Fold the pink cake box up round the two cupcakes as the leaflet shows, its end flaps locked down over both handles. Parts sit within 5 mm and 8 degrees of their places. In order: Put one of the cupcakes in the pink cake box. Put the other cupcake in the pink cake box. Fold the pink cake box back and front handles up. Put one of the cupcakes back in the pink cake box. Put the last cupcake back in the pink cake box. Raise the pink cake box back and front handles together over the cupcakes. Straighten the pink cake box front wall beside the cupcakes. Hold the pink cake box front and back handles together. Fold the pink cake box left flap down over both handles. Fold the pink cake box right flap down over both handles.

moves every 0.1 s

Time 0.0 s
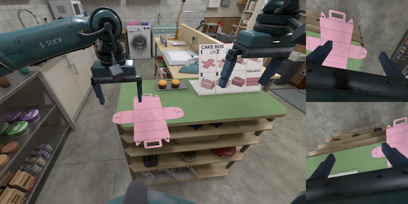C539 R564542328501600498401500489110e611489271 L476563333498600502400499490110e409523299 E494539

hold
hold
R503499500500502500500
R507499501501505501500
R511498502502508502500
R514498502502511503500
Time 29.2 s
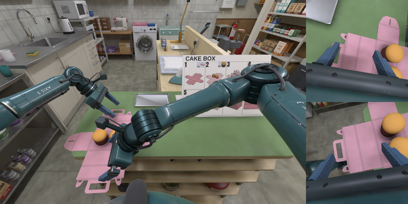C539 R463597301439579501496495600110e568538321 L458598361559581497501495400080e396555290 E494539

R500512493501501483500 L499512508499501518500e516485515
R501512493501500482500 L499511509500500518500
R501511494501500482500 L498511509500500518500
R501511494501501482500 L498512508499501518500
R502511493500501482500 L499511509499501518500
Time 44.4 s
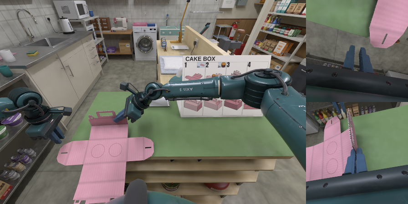C539 R461594343422563494493500600002e571541320 L405611328499600498505498400013e372548260 E494539

R498501529
R497501531
R497502530
R498501530
R498500528
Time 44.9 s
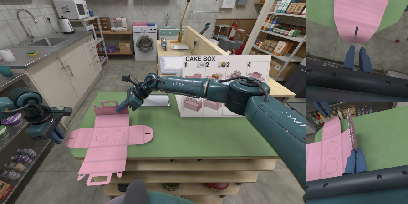C539 R460594360422563494492500600002e563548321 L405611328499600498505498400013e372548259 E494539

R498499524
R499500517
R499500509
hold
R500500500
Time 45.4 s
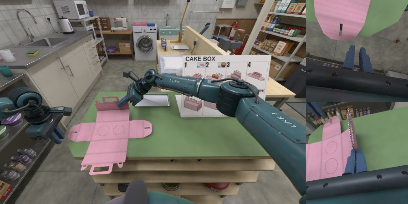C539 R459594366422563494493500600002e557549321 L405611328499600498505498400013e372548259 E494539

hold
L500500499
R500503500 L499500491
R500506500500500500514 L497500481
R500506502500500500511 L494501468
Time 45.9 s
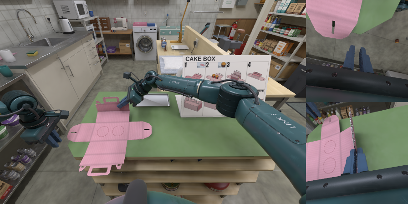C539 R459596366422563494493500600009e558550321 L404611323499600498505498400013e371548256 E494539

R500504504500500500521 L493502458500500500505
R500502504 L497505453500500498500
R501500503500500500516 L504510452500500494518
R507495503 L511516454501500490500
R515488502500500500513 L516521457501500488517
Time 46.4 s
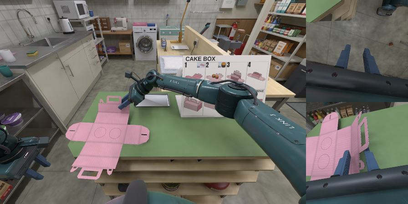C539 R461595368422562494493500600037e557551321 L406617297509600500505500400035e366542233 E494539

R521479498 L520524459500500487500
R524473492500500500514 L521525463500500487517
R523469486 L522528468501500487500
R520469482500500499506e532475496 L523532472501500488518
R515476484 L522535480500500489500
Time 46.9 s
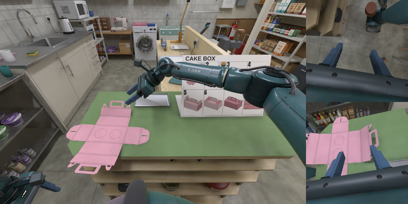C539 R473579362422563495493499600061e573540320 L418632279532595501505500400069e367538222 E494539

R510484489 L520536487500500491510
R505493495 L514529492500500494500
L508520495500500496500
R500499499 L504510498
L501503500500500499500
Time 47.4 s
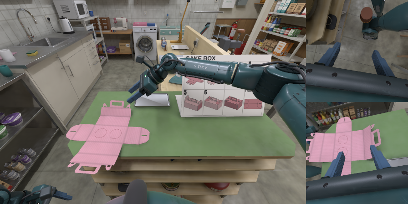C539 R475576359423563495493500600061e578537319 L424644276541591501505499400075e366544227 E494539

hold
hold
L503509499501506501500
L507519498501512503500
L509525497501515504500e503518524
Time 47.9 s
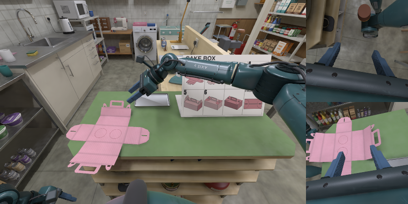C539 R475576359423563495493500600061e578537319 L426649276539592497493500400075e367547231 E494539

L510527498501517505500
L510529499502518505500
L510530497501518505500
L509528498501518505500
L510527498501518505500
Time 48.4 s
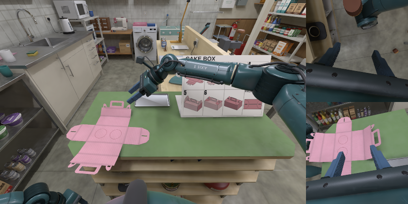C539 R475577359423563495493500600061e578537319 L432666274528595488459500409075e370560245 E494539

L512524497502518505500
L515519498502517504500
L521514499500515502500
L526511498498513499500
L530507498498511498500
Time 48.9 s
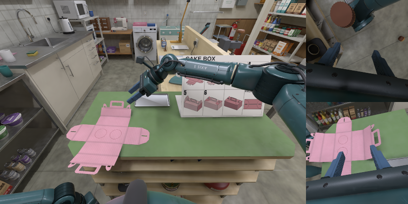C539 R475577359423563495493500600061e578537319 L443675273520596481435499424075e378571256 E494539

L533503498498510498500
L534501498498510498500
L534500498498510498500
L530499498498509498500
L523500499498507498500
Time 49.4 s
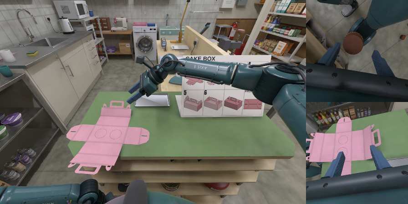C539 R475577359423563495493500600061e578537319 L461675271520595474422499438075e388580265 E494539

L512500500499504499500
hold
hold
hold
L500509500501501500500e504502503
L501517499501502500500
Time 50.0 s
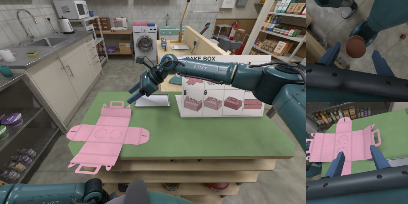C539 R475577359423563495493500600061e578537319 L463677271519594473420499440075e391581268 E494539

L501520499500503500500
L501520498500503500500
L501517498
L501514499
L501512499
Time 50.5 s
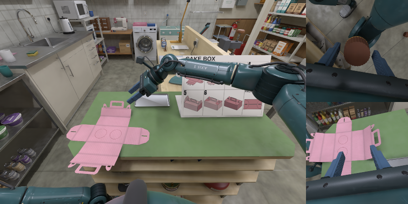C539 R475577359423563495493500600061e578537319 L464686271518595473418499443075e395586268 E494539

L501511498500501500478
L501507499
L500502500
L498495501
L496489502
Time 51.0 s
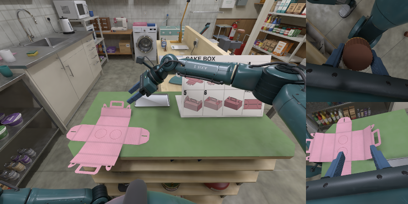C539 R475577359423563495493500600061e578537319 L464689270518595473417499444057e397587268 E494539

L495486503
L495486503
L497492502
hold
hold
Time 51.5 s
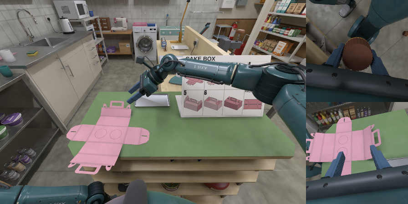C539 R475577359423563495493500600061e578537319 L462684271518595473418499443057e393584268 E494539

L491497501500497500500
L480495501501493500500
L470493503501490501500
L462491504501488501500
L460489505501486501500
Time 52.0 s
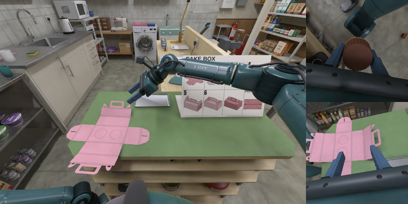C539 R475577359423563495493500600061e578537319 L449681273521595477426500432057e384578262 E494539

L460488504501487500500
L464485504502494496500
L468480504502501492500
L472474502502506489500
L475470501503509487500
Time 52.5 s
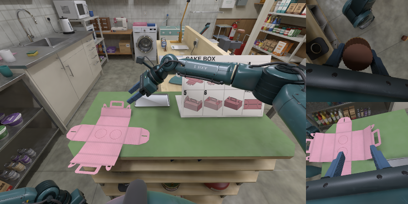C539 R475577359423563495493500600061e578537319 L430670275532593482432509427057e373564249 E494539

L478468501503510486500
R501500499499500501504 L481466501503510485500
R508499495496501504500 L483462502503508486500
R516499490493502508503 L485458502502505487500
R522499486491502511500 L490452503502502487500
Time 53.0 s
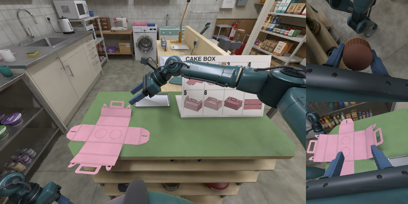C539 R479577357419558492494505600064e583540317 L420650275552583481427532439057e368551237 E494539

R525498485490502513500 L494449503502500488500
R525498484488502514500 L496447503502499488500
R525498484488502514504 L498446503501499488500
R524498484488502513500 L499447503501499488500
R524498483488502513503 L500449505501499488500
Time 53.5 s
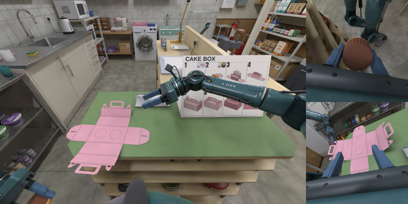C539 R493576349407533486495525597068e600552307 L417620277570570485438549439057e366539224 E494539

R525498483488502513500 L505450508501498487500
R526498484489502514500 L510449511502498486500
R526498485489502514500 L517451517502498486500
R526497486488502513504 L523454522502498486500
R526496487488503513500 L529460526501499486500
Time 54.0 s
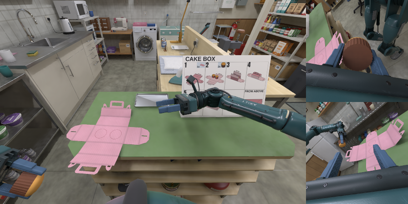C539 R507574340401506487490544589074e612562294 L424592285585551491454566440057e367537221 E494539

R525496486488503513500 L532465529501499486500
R522498487490502512500 L535472531502498487500
R518499490492501510500 L537477533502497488500
R510500495 L540480532502498488500e501514532
R503500498499500502505 L541483530502498488500e503511534
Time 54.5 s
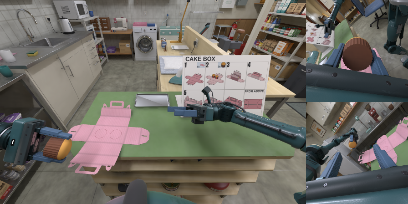C539 R518573335401486491484556581074e619565283 L444577302595529494473576441057e366544236 E494539

R500500500e500497502 L542486529502498490500e506512535
Re500497502 L544488528501498491500
L546492526501498493500
R500501500500500499505 L546496525501498495500
R500500500500500500497 L546499524501499497500
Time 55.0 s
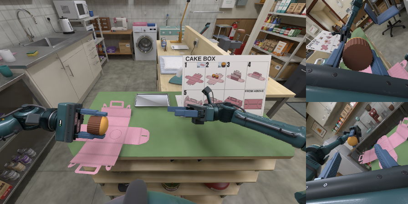C539 R518573335402485491484556581079e619564284 L468570317599514497487581443057e372552256 E494539

L548501524501499497500e521514540
L548501522501499496500e523513538
L548502521501499497500e526513536
L545502521500498497500e528513533
L541502519500499497500
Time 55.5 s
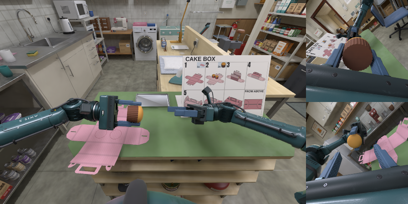C539 R518573335402485491484556581077e619565284 L494570329600507498493582443057e385560277 E494539

L532503515501499498500
L522502510501499499500
L511501505
L504501501
L500501500
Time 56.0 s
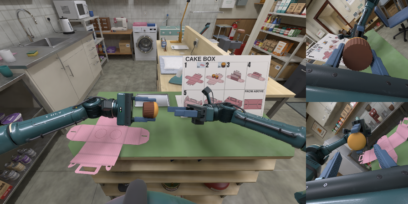C539 R518574335402485491484556581077e619565284 L505571334600505499495583444057e393563284 E494539

hold
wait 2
R492499499500499500500
R483497498
R476496497500499500500
R473496497500499500500
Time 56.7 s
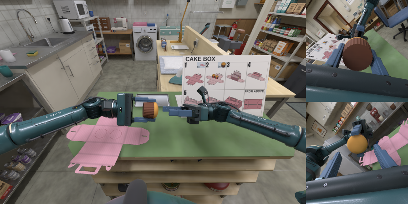C539 R512573334402485490483556581077e616566286 L504571334600505499495583444057e393563284 E494539

R474496498500499500500
R478497498
R482498498
R485498498
R486498498
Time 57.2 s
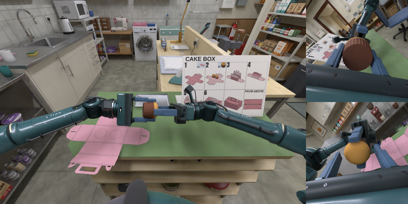C539 R500571333402485489482556581077e610569291 L504571334600505499495583444057e393563284 E494539

R487498498
R493499499
hold
hold
R500500500500499500478
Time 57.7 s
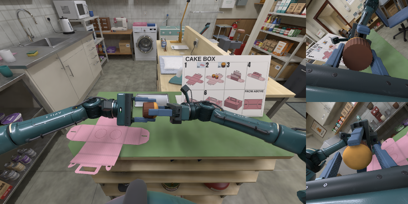C539 R497571332402485489482556581077e609570293 L504571334600505499495583444057e393563284 E494539

hold
hold
hold
hold
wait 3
L500500500500500500519
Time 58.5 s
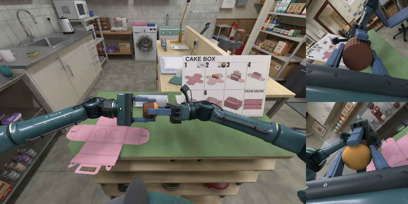C539 R497571332402485488482556581058e609570293 L504571334600505499495583444057e393563284 E494539

hold
hold
L500500500
L495500500
L485499500
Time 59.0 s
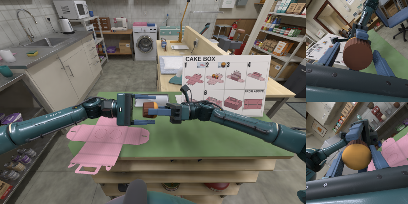C539 R497571332402485488481556581058e609570293 L504571334600505499495583444076e393563284 E494539

L473499500
L462498500
R497502500501500497500 L458498499498499501500e478490479
R493504500502499491500 L460499496495496504500e477484478
R491506500503499486500 L462498494493494507500e476478475
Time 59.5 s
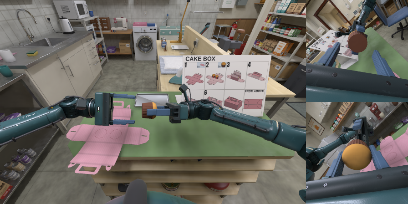C539 R495571332401491487484556581058e608567295 L484570333600508502495580441076e382558274 E494539

R490508501504499484500 L462497492491493510500
R490509501505498483500 L463498491490492511500
R489509502505498482500 L463499492489492511500
R489508502504498481500e490464519 L462498493489492511500
R490508501504498482500e487461519 L463498492489492511500
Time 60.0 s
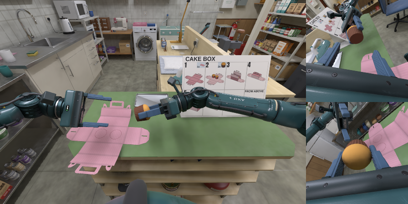C539 R489576333404524485499551586058e605552304 L463569329595529513490566425076e371546257 E494539

R491508501504498482500e486463516 L463498491489492511500
R491508502504498482500 L463497491489492511500
R491508502505498482500 L462498491489492511500
R491508502505498482500 L463500490489492512500
R491507502504498482500 L463501489489492512500
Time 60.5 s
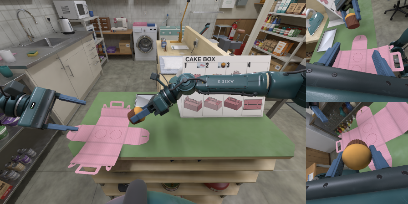C539 R483581334419556485512542590058e594533312 L442569324584552519491547412076e367539243 E494539

R492508502504499482500 L464503489489492511500
R492508502505499482500 L464505488489492511500
R491507502504498482500 L464505488490492511500
R491506503504498482500 L465506487490492511500
R492506502504498482500 L465508486489492511500
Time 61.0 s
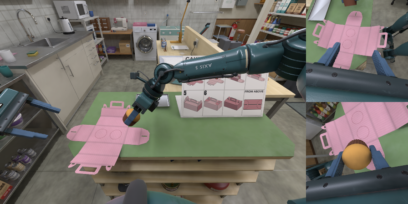C539 R478585335443581488521529593058e576517316 L422572318568571519498527404076e366538232 E494539

R493506502505498482500 L464510485489492511500
R493506502505498482500e459480497 L465511485489492512500
R493505502504498483500e458483495 L466512484489492512500
R494505502504498483500e459488494 L466513483489491511500
R490508501504498484500e457495495 L468511485490492510500
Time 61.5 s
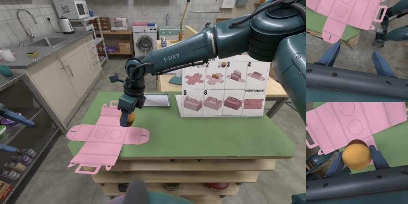C539 R474587336474596494525513596058e553507315 L403578309548587511511507401076e366538226 E494539

R481513500504499486500e453504496 L474508488492494508500
R474519501503499487500e449516496 L484505492495497505500
R469526501503498487500e448533497 L493503496
R472528501503499490500e460539498 L499501500500500501500
R484524500e481531501
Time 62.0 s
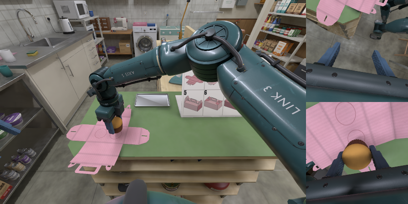C539 R461599336499600499524501597058e528519313 L395581305540591507517500401076e367538224 E494539

R494516500e496519503 L501499500
R499507500
hold
R500500500
hold
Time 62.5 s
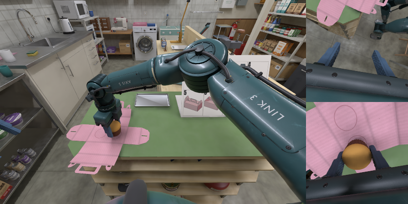C539 R459603336499600500524501597058e526524313 L395581305540591507517500401076e366538224 E494539

R500503501
R499508502
R498511502e499513502
R498510502e500513502
R499507501500500500519e501509501
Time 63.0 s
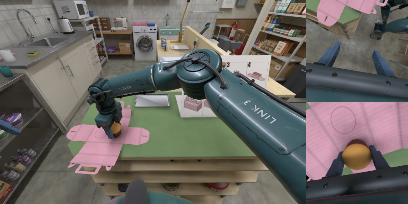C539 R458608337499600499524501597058e526528314 L395581305540591507517500401076e366538224 E494539

hold
R500501500
hold
hold
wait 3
R500490500
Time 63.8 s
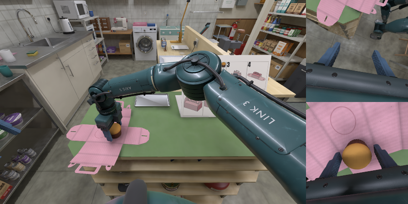C539 R458608337499600499524501597077e526529314 L395581305540591507517500401076e366538224 E494539

R500478500
R502466500
R506459499500499501500
R521463497500494501500
R536473496500489502500
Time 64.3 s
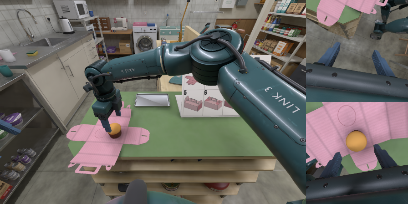C539 R463591336498600500520501598077e533518315 L395581305540591507517500401076e367538224 E494539

R545483495499487503500
R549489494499486503500
R551492492499485503500e557488500
R552492491499485503500
R552491492499486503500
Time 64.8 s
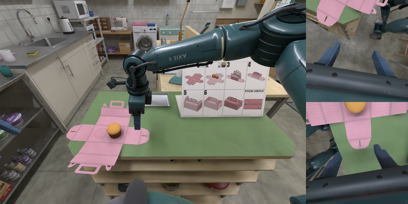C539 R489584333491600498494501600077e564510316 L395581305540591507517500401076e366538224 E494539

R551491493499486502500
R550492493498485502500
R550492492498485503500
R551491492499485503500e550504478
R550491493499486502500e548506475
